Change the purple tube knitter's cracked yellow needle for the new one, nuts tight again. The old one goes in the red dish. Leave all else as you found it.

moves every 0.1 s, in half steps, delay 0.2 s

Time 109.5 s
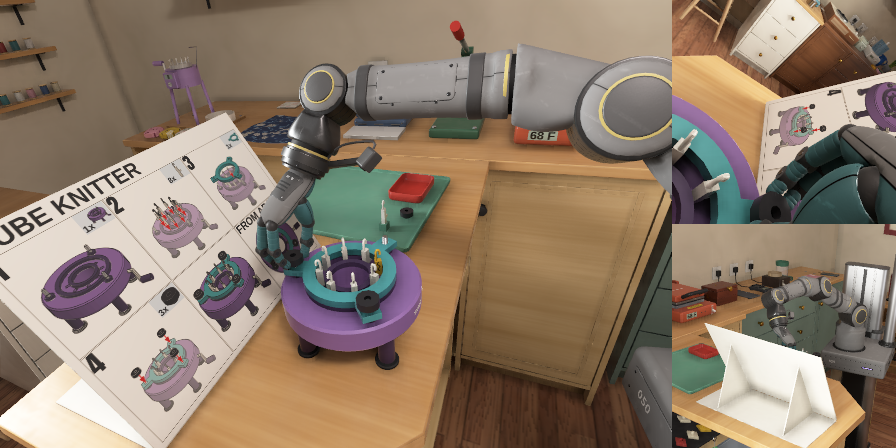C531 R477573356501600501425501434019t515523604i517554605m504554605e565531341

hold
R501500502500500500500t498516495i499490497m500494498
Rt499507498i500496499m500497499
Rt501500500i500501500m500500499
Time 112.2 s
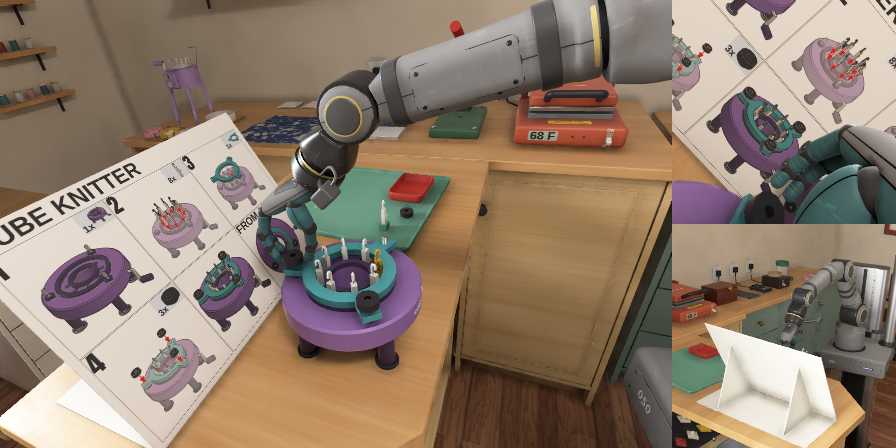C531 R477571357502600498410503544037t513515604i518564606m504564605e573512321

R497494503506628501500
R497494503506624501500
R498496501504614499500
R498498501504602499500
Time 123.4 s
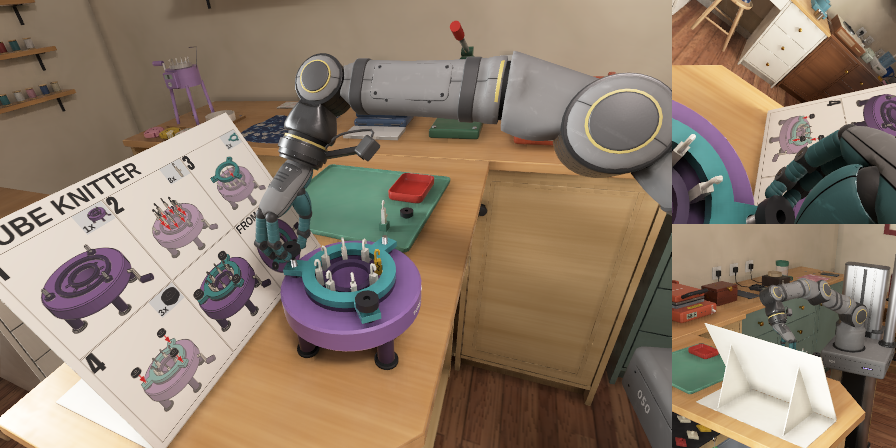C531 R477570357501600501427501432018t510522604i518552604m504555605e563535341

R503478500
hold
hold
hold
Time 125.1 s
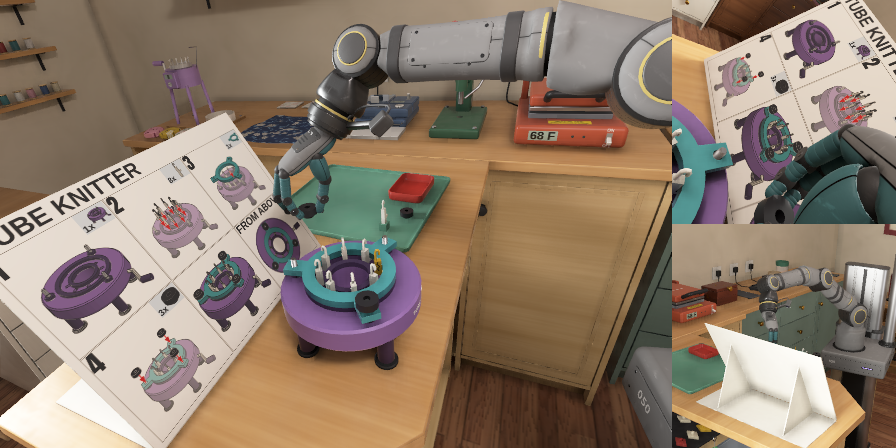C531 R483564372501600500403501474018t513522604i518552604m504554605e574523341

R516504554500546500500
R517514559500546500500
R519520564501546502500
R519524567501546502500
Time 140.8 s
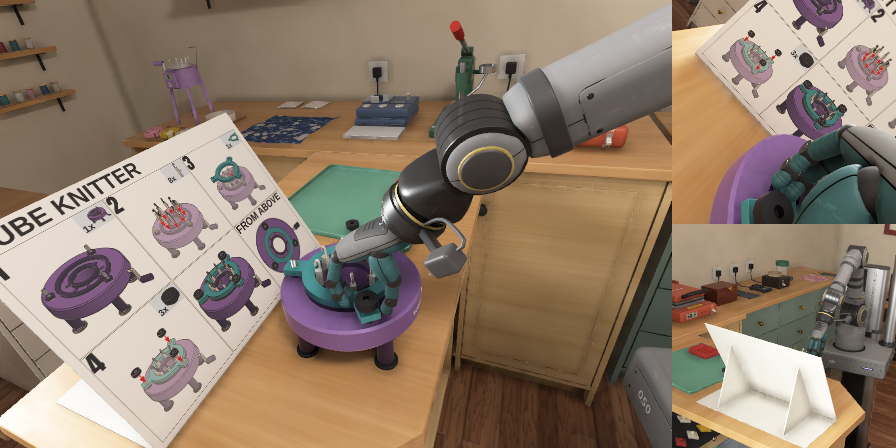C531 R500574332501600500408501540036t513515605i518564605m503564605e596500307

Rt500501500m500499500
Rt500505500i500496500m500495500
hold
Rt499505500i500496500m500495500
Rt499504500i500496500m500495500
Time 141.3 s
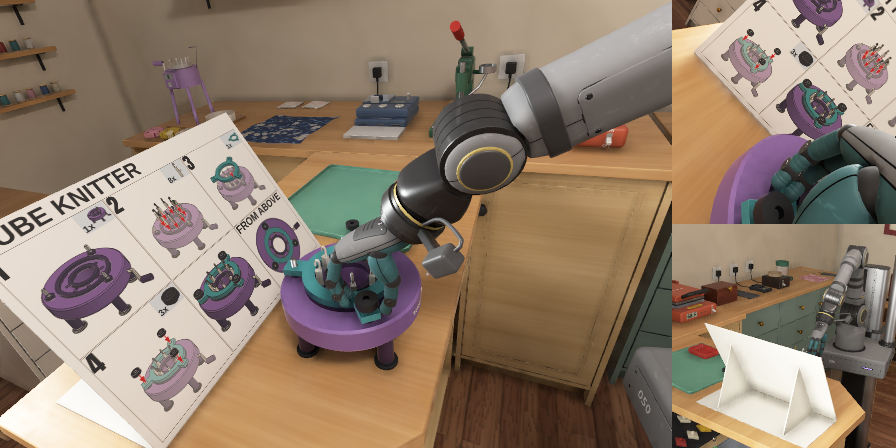C531 R500574332501600500409501541034t513516605i518563605m503563605e596500307

Rt500504500i500496500m500495500
Rt500499500i500496500m500495500
Rt500499500i500496501m500499500
Ri500496500
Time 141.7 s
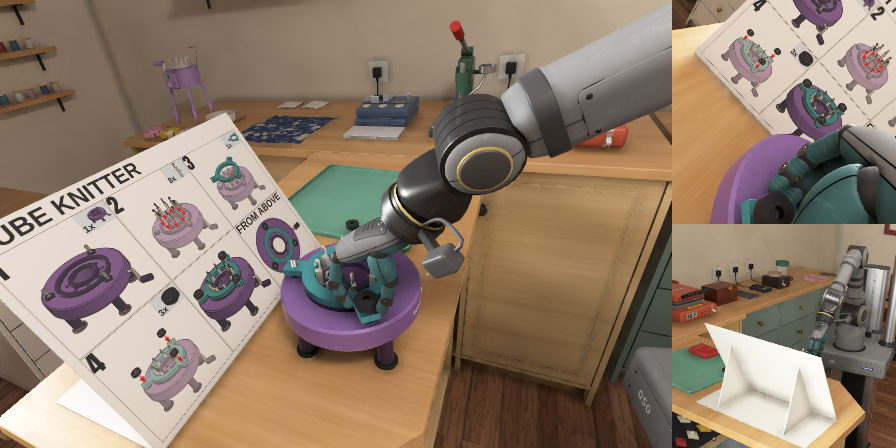C531 R500574332501600500409501541024t513520605i518558605m503557606e596500307

R500500500500484500500t500502500i500499500m501498499
R503500500500460500500t501509498i500497498m501496498
R503500500500440500500t501514497i500493498m501494498
R500500500498430501500t501516496i499490497m500493498
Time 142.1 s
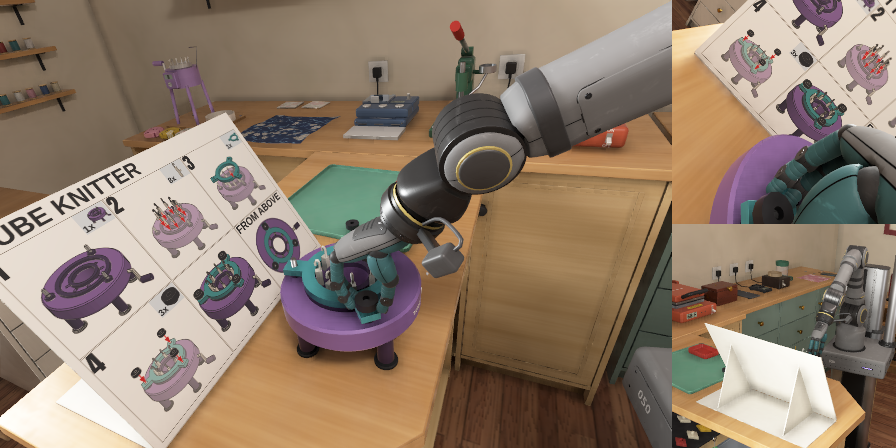C531 R500574332501600500408501539024t513519605i518555606m503556606e596500307

R500500500498418501500t501516495i499488496m500492497
R500500500498404501500t501517495i499487496m500491497
R498500501498394501500t501518494
R498498501500388503500
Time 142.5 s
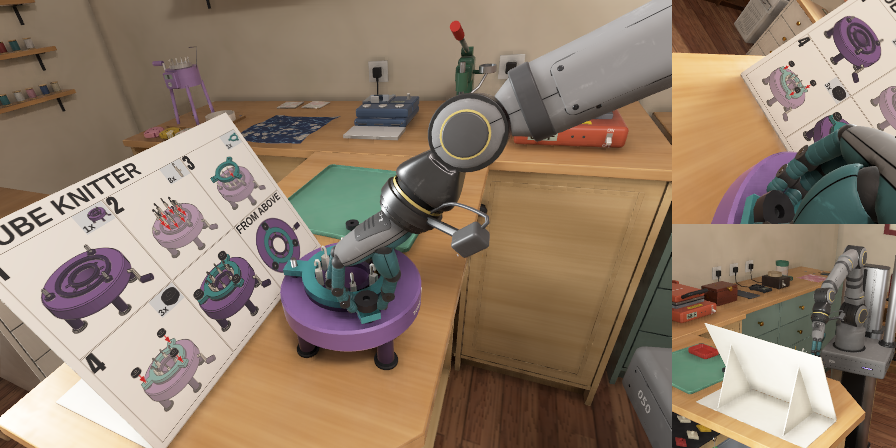C531 R500575332502600500400502504020t513523604i518556605m503556605e595501310

R500498503500386503500t500518494
R500498503498384501500
R500500503498384501500
R500500503500386500500
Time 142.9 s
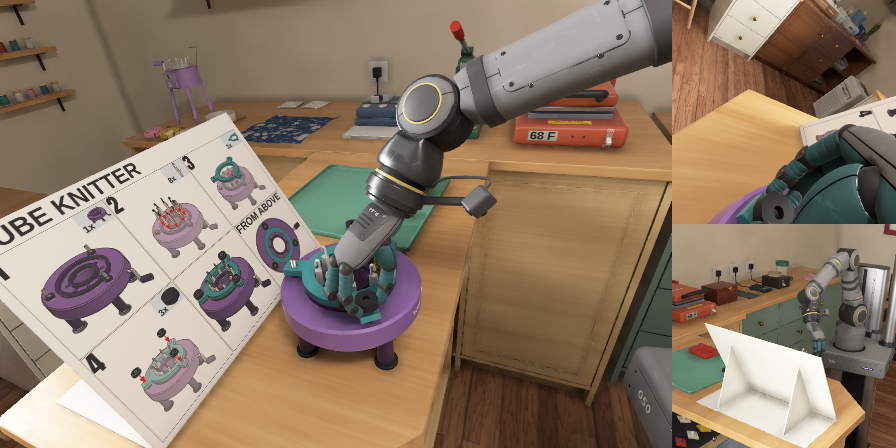C531 R500575332501600501415501447019t515522604i518554605m503554605e588504318

R500500503500386500500t498520493
R500500503500388500500
R500500503500412500500t496519493
R500500503500446500500
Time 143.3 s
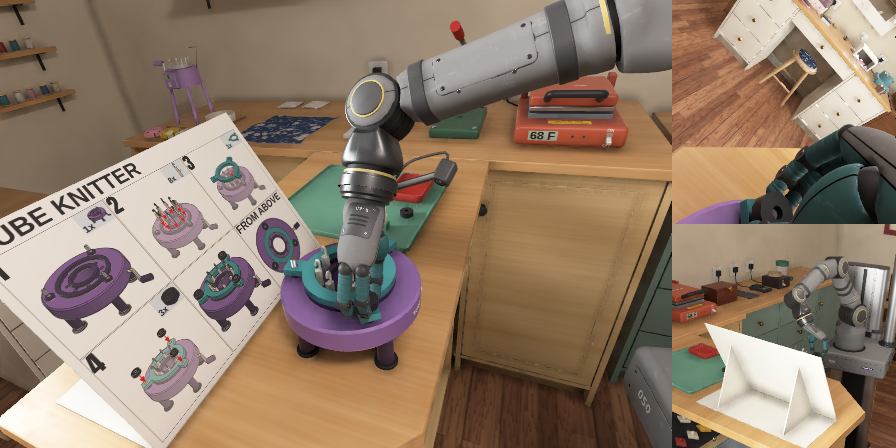C531 R501574333500600501464501407019t516522604i518554605m503554605e577512328

hold
R498500501502492499500
hold
hold
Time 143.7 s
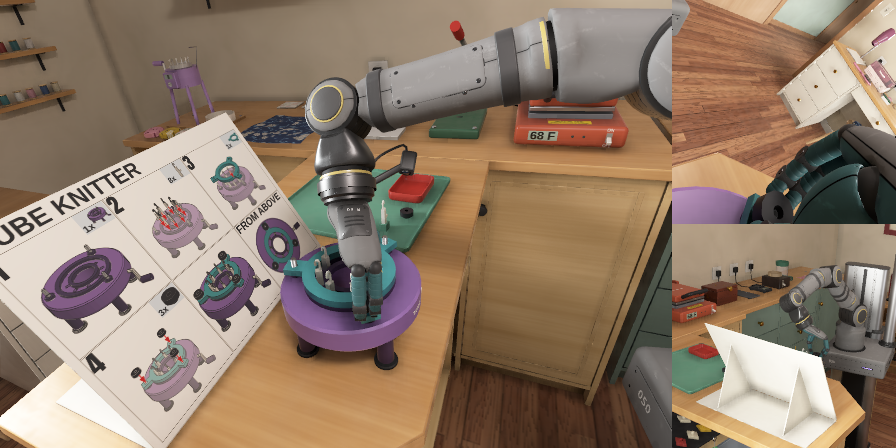C531 R501574333499600500502500400019t515522604i518554605m503554605e570519332

Rt497512497i500493498m501495498
Rt499503500i500498500m500499500
Rt500499500i500501500m500501500
Rt500499500i500502500m500501500
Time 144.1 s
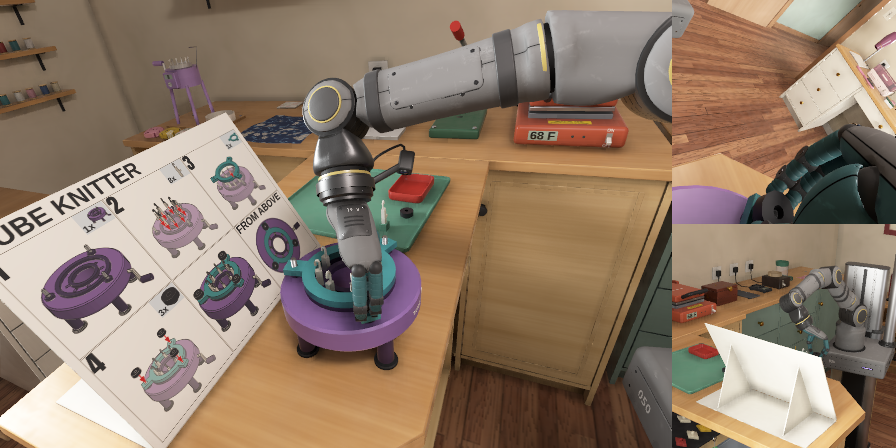C531 R501575333500600500503500400019t515522604i518554605m503554605e570519332

R498500501t500499500i500502500m500502500
Rt499498500i500502500m500503500
Rt499494500i499507500m500508500
Rt498494500i499507500
Rt498496500i500505500
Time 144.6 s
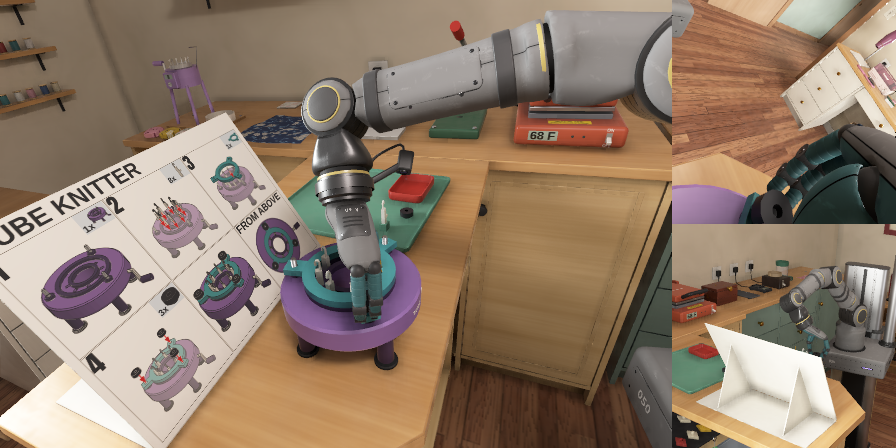C531 R501574333500600501503501400025t515520604i518557605m503557606e570519332

Rt499499500m501502500
hold
hold
R500498500500512500500
R500498500500552500500
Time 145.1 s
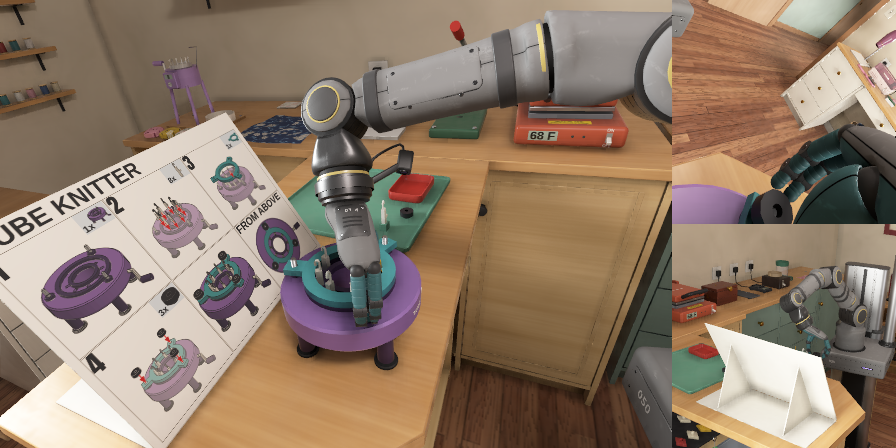C531 R501574333500600501503501400036t513515604i518564605m503564606e570519332

R499498498500594500500
R499498498500624500500
R500498500500638500500
R500500500500642500500
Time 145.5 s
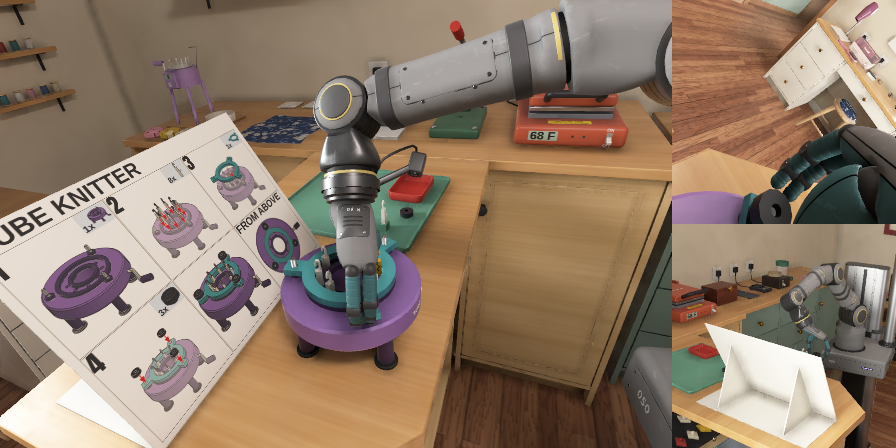C531 R501574333500600501481501402036t513515604i518564605m504564606e574515330

R500500503500642500500
R500498503500636503500
R500498503501628502500
R500498500501612502500
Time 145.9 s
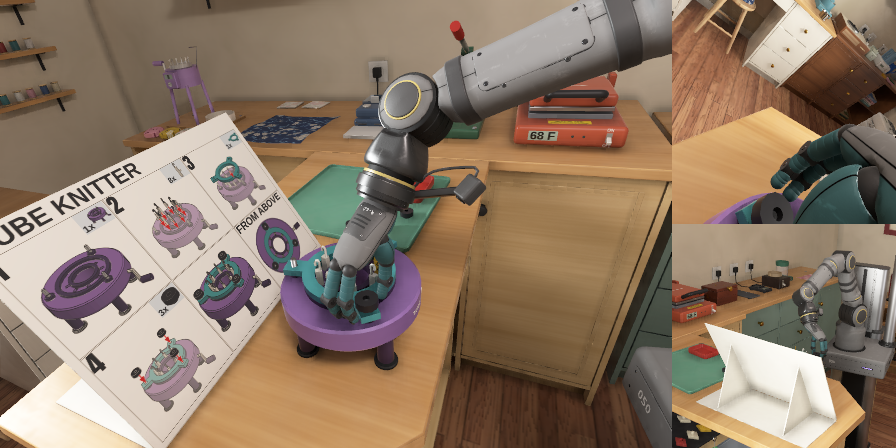C531 R500575332502600501417502444036t513515604i518564605m504564606e587504319

R497498500501594502500
R497498500501582504500
R496498498501574504500
R496496501501554504500
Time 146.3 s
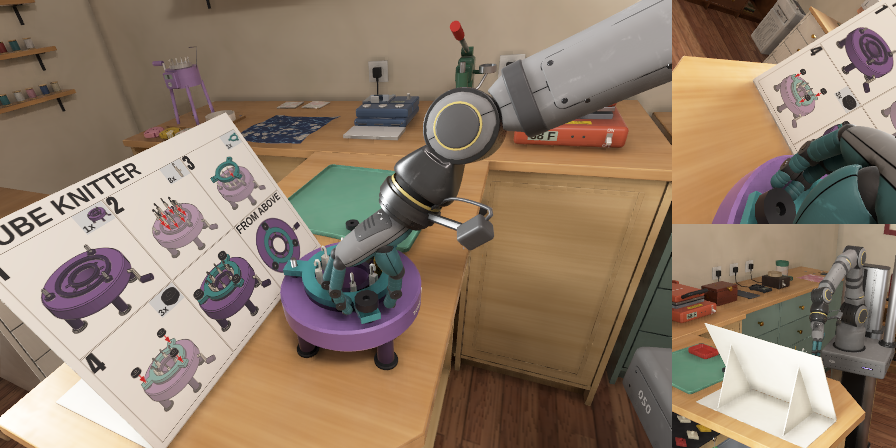C531 R500575332503600499400503507036t513515604i518564605m504564606e595501309

hold
hold
R498500501500504500500
hold
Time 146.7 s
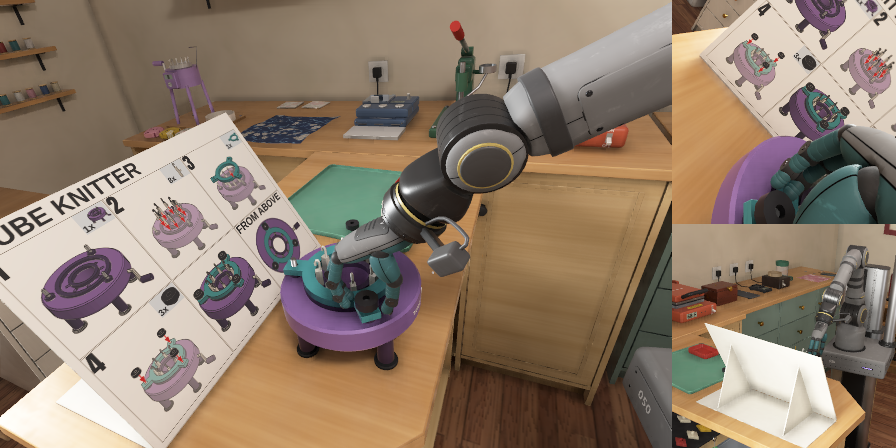C531 R500574332500600499408501539036t513515604i518564605m504564606e596500307

hold
hold
Rt500505500i500495500m500494500
hold
Rt499505500i500495500m500494500
